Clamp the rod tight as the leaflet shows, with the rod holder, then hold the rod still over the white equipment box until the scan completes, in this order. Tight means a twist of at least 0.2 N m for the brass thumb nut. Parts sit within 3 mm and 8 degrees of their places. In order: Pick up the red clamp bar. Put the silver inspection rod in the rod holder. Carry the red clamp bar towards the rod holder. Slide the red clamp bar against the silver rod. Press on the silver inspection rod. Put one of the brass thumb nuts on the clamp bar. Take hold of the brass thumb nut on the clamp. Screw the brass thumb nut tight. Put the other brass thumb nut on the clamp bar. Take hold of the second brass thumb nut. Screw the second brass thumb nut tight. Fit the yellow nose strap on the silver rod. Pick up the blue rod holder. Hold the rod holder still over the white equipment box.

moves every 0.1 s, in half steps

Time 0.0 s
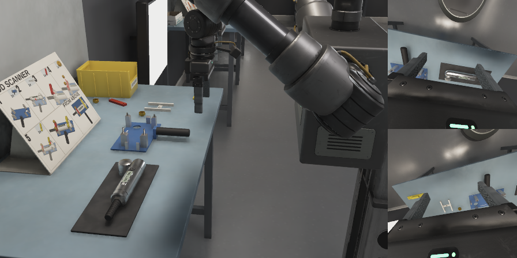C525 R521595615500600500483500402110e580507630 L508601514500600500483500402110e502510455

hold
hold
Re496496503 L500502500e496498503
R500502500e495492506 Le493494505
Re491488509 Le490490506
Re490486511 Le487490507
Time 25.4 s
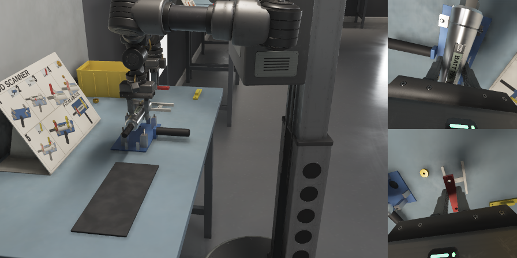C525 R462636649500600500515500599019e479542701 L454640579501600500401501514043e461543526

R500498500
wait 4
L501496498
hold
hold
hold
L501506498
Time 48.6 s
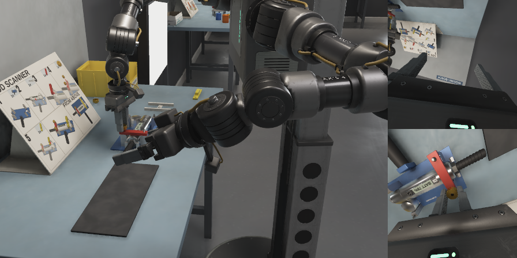C525 R443642563500600501462501408023e456534609 L473592434421546541455500411110e591555418

R498498499500570500500
R498498499499606502500
R499500497499622502500
R501500498500624500500
R501498498500624500500
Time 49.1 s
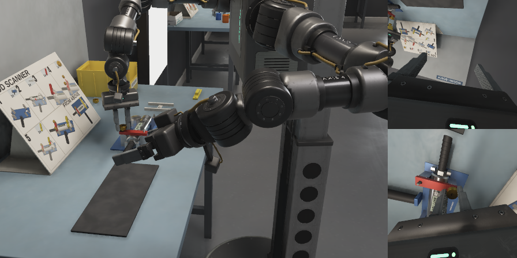C525 R443642563500600501403501474023e454540613 L473592434421546540455500411110e591555418

R501498498500624500500
R501498498499622502500
R501500498499622502500
R501500498500624500500e499516506
R500500500500622500500e500508504 Le500494500
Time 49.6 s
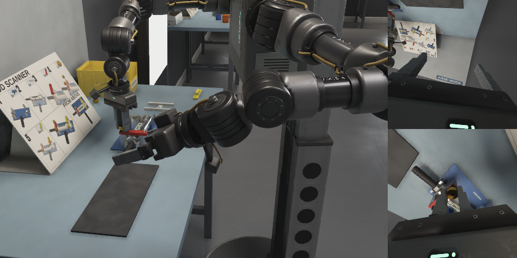C525 R443642563501600500431500572023e453548617 L473593434421546540455500411110e591555418

R500500500500622500500e499502502
R500500500500622500500e499506502
R500500500500622500500e500500500
R500500500500622500500e498500499
R500500500500620500500e500494500
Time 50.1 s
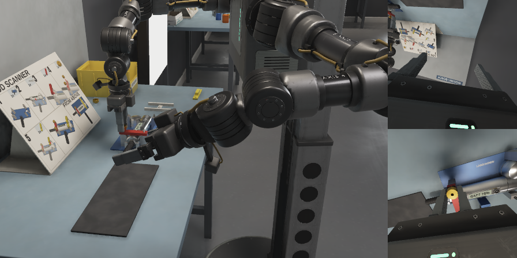C525 R443642563500600500529500596023e453548617 L473593434421546540455500411110e591554418

R500500500500620500500e500496500
R500500500500622500500e500502500
R500498500500622500500e500502500
R500500500500622500500e500504500
R500500500500620500500e499498497
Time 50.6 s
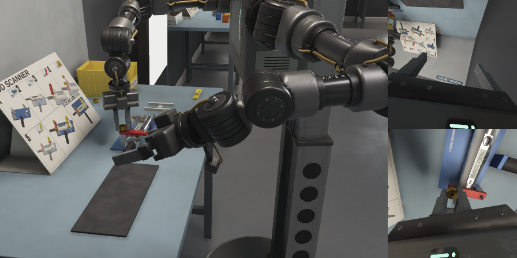C525 R443642563500600500598500521023e453548617 L473592434421546540455500411110e591554418

R500500500500622500500e500502500
R500500500500620500500e501496498
R500500500500620500500e501498498
R500500500500622500500e501498498
R500500500500622500500e499512502
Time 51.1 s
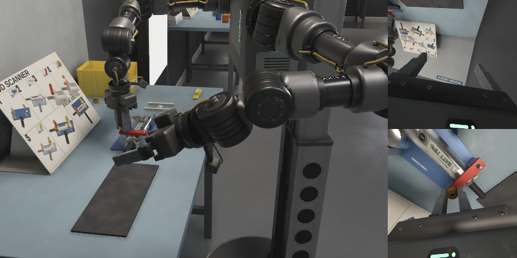C525 R443642563500600500567500426023e453548617 L473592434421546540455500411110e591554418

R500498500500598500500
R500498500500552500500
hold
hold
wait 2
R500498500500500500515
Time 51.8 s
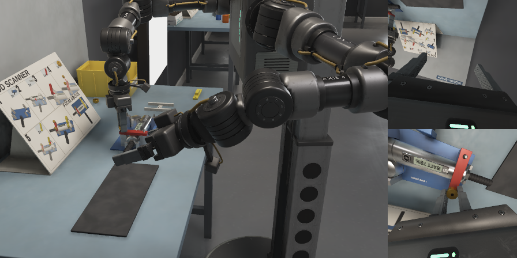C525 R442642563500600500539500408023e453550617 L473592434421546541455500411110e591555418

R500498500500500500509
hold
hold
hold
hold
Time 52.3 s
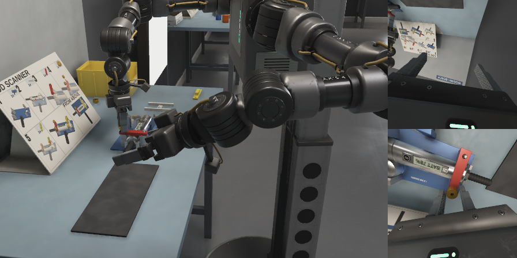C525 R442642563500600500539500408032e453550617 L473592434421546540455500411110e591555418

R502500501500492500500
R502500501500452500500
R502500501500410500500
R500500500500386500500e501468489
R500500500500378500500e502464487
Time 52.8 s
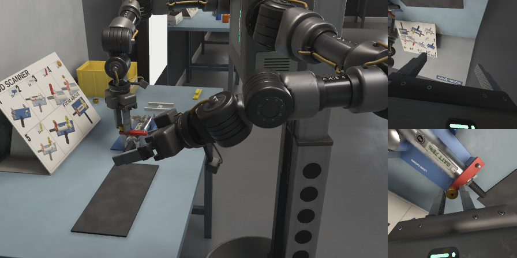C525 R443642563500600500579500439032e453547617 L473592434421546541455500411110e591554418

R500500500500378500500e502466487
R499500502500380500500e504470488
R497498501500378500500e505466487
R499500502500380500500e505468485
R500498500500380500500e506468483
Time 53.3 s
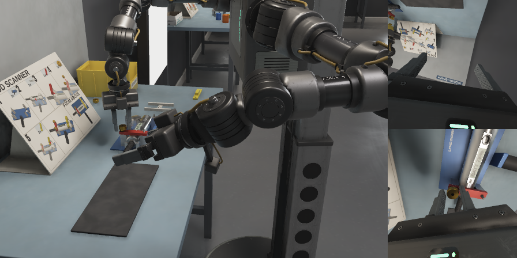C525 R442642563500600500592500539032e454539613 L473592434421546541455500411110e591554418

R502498501500378500500e504482488
R502498501500380500500e503490495
R500498500500380500500e500496500
R500500500500378500500e499502502
R500500500500380500500e499500502
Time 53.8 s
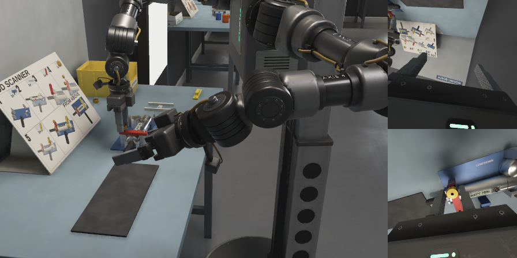C525 R443642563500600500511500599032e455536611 L473592434421546541455500411110e591553418

R500502500500380500500e500502500
R500500500500378500500e500502500
R500498500500378500500e499502502
R500500500500378500500e500500500
R500500500500378500500e499502502
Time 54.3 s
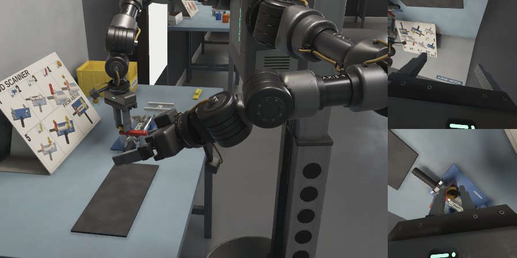C525 R442642563500600500419500559032e455536611 L473592434421546541455500411110e591553418

R499500502500378500500e500498500
R499500502500378500500e500496500
R500500500500378500500e500500500
R501500498500380500500e499504502
R500500500500380500500e501498498
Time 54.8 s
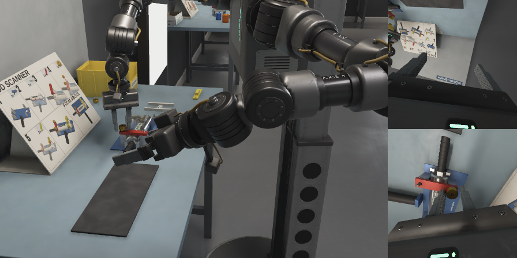C525 R442642563500600500409500458032e455536611 L473592434421546540455500411110e591553418

R501500503501378498500e500498500
R502500501501386498468e501494498
R500498500500428500500
R500500500500470500500
hold
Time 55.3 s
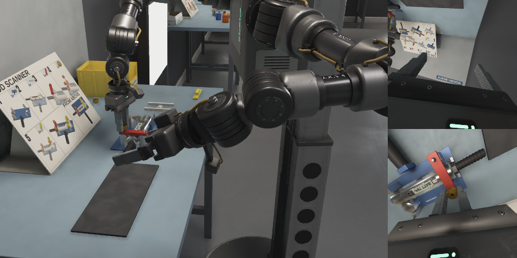C525 R443642563500600500462500407023e455535610 L473592434421546540455500411110e591553418

R499500502500508500500
R499500502500548500500
R499500502500590500500
R499500502500616500500
R502500501500620500500
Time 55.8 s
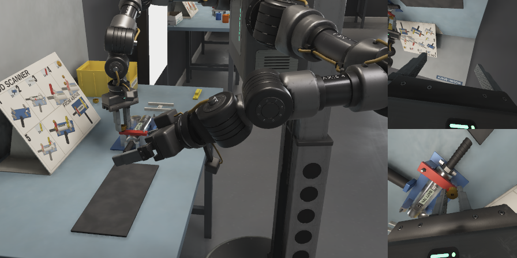C525 R442642563500600500422500437023e454539613 L473592434421546541455500411110e591553418

R502500501500622500500
R502500501500622500500
R502500501500622500500
R502500501500620500500
R502500501500620500500e499514506
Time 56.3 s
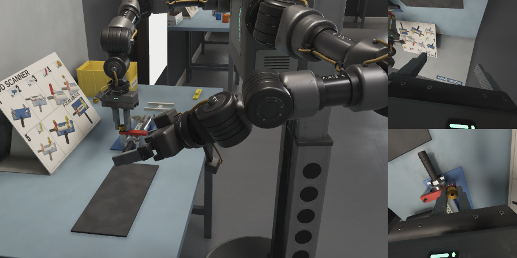C525 R442642563500600500407500537023e453548617 L473592434421546541455500411110e591553418

R503500499500622500500e501506503
R503500499500622500500e499498497
R503500499500622500500e500500500
R503500499500622500500e500500500
R503500499500622500500e499506502
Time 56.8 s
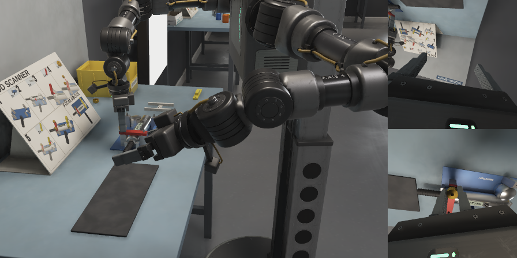C525 R442642563500600500477500597023e453548617 L473593434421546540455500411110e591554418

R503500499500622500500e500500500
R503500499500620500500e499498497
R501500498500620500500e501500498
R501500498500622500500e501500498
R501500498500622500500e499502497
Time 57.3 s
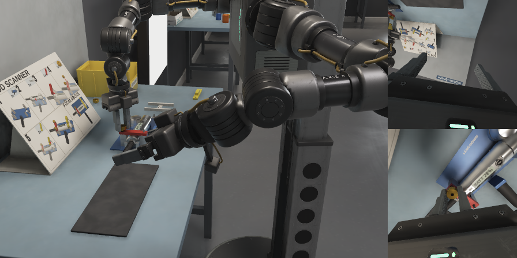C525 R442642563500600500580500560023e453548617 L473592434421546541455500411110e591553418

R501500498500622500500e498498495
R501500498500622500500e501500498
R501500498500622500500e502500496 Le502496501
R501500498500622500500e500498496
R501500498500620500500e502502501
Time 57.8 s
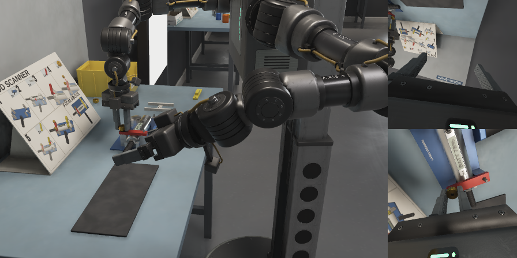C525 R442642563500600500591500459023e453548617 L473593434421546540455500411110e591554418

R501500498500620500500e501510503
R501500498500614500500e502504501
R501500498500574500500e501500498
R501500498500532500500e502498501
hold
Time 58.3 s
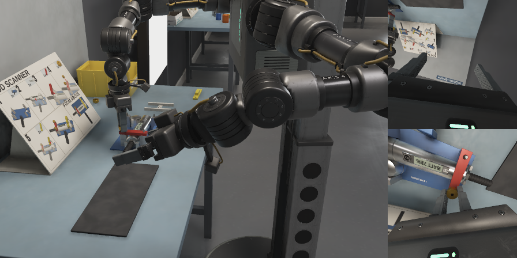C525 R442642563500600500539500408023e453549617 L473593434421546540455500411110e591554418

hold
hold
R501500498500498500515
R501500498500498500509
R500500500
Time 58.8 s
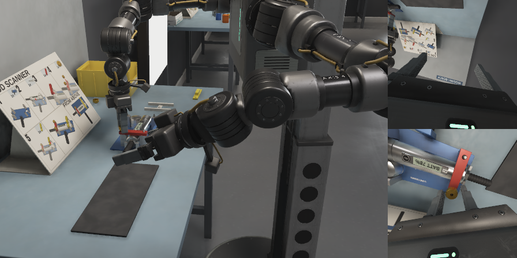C525 R443643562500600500539500408038e453549617 L473592434421546540455500411110e591554418

hold
hold
hold
R500500500500476500500
R500500500500430500500
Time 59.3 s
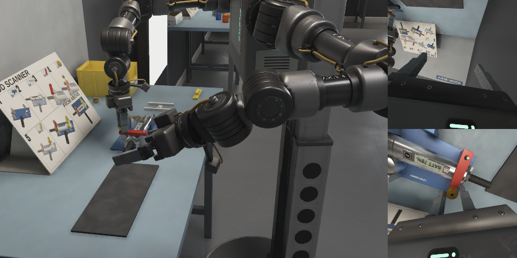C525 R442643563500600500549500413032e453549617 L473592434421546540455500411110e591554418

R500500500500394500500e500472491
R502500501500380500500e501466489
R502498501500378500500e504466488
R500498500500378500500e505466487 Le500496500
R500500500500378500500e505468487
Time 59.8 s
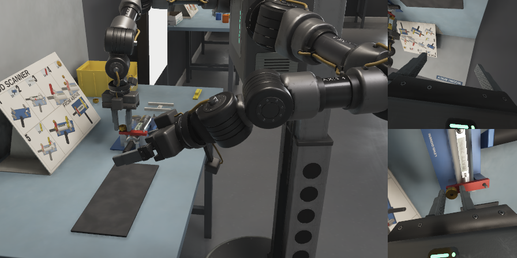C525 R443643563500600500600500498032e454541614 L473592434421546540455500411110e591555418

R500496500500378500500e506464483
R501500503500378500500e505472485
R499500502500380500500e503486495
R498500499500380500500e500498500
R500502500500380500500e500504500
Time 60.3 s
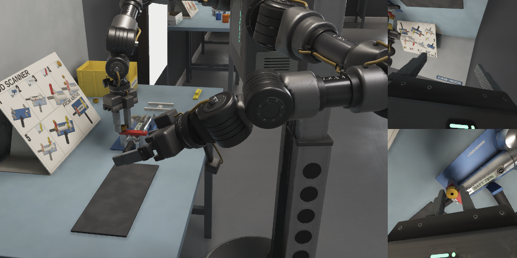C525 R443642562500600500551500586032e455536611 L473592434421546540455500411110e591554418

R500498500500378500500e500498500
R500500500500380500500e499502502
R500498500500380500500e498504504
R499500502500380500500e500498500
R499500502500378500500e500498500
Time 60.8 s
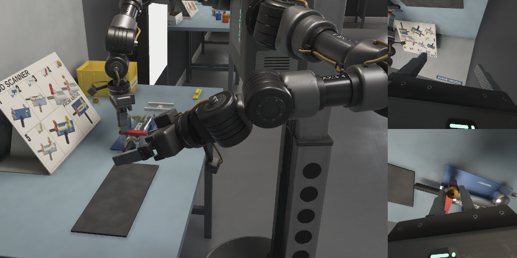C525 R442642563500600500451500587032e455536611 L473592434421546540455500411110e591554418

R500500500500376500500e501498498
R500498500500378500500e500498500
R500498500500380500500e500502500
R500498500500378500500e499502502
R500500500500380500500e500500500
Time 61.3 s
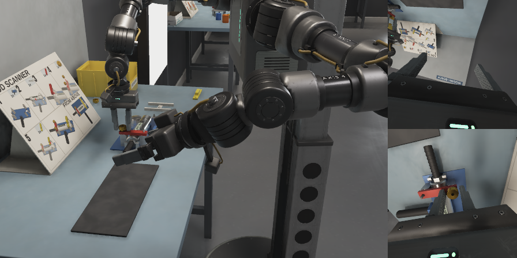C525 R442642562500600500400500499032e455537611 L473592434421546541455500411110e591554418

R500500500500380500500e500500500
R502500501500378500500e500498500
R502500501500378500500e501496498
R500500500500378500500e505486491
R500500500501404498468
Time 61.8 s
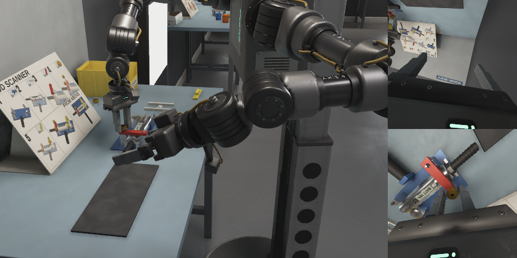C525 R443642562500600500451500413032e455535610 L473593434421546540455500411110e591554418

R499498502501450498500
R499498502500484500500
hold
hold
hold
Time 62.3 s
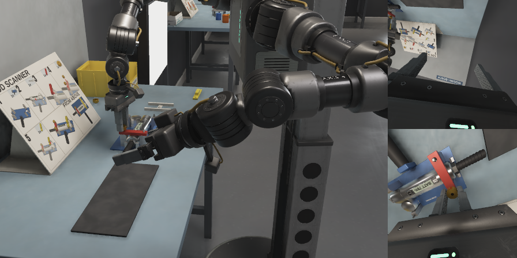C525 R442642563500600501463501407023e456534609 L473592434421546540455500411110e591554418

R500500500500526500500
R500500500500572500500
R500500500500606500500
R500500500500620500500
R500500500500622500500
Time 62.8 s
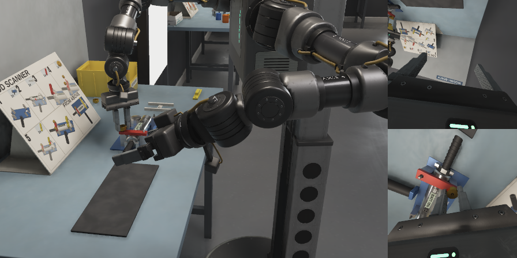C525 R442642563500600501410501455023e455538612 L473592434421546541455500411110e591554418

R500500500500622500500
R500502500499622502500
R500502500499622502500
R500502500500622500500
R502502501500620500500e499526511
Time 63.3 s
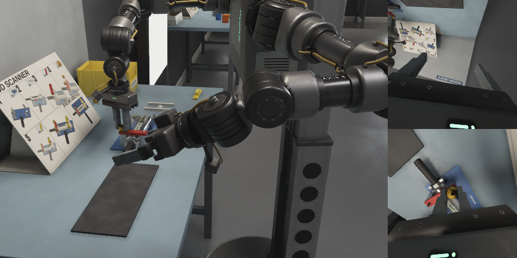C525 R442642563500600500417500556023e453547616 L473592434421546541455500411110e591554418

R502502501500620500500e501510507
R502502501500622500500e499502502
R502502501500620500500e499500502
R502502501500620500500e499500502
R503502499500620500500e500502500
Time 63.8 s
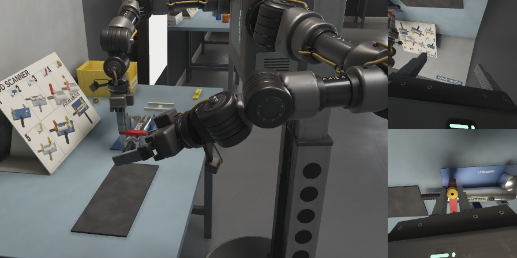C525 R442642563500600500508500600023e453548617 L473592434421546541455500411110e591554418

R503502499500622500500e499500497
R503504499500622500500e500506500
R503504499500622500500e499502497
R503504499500622500500e500504500
R503504499500620500500e500502496
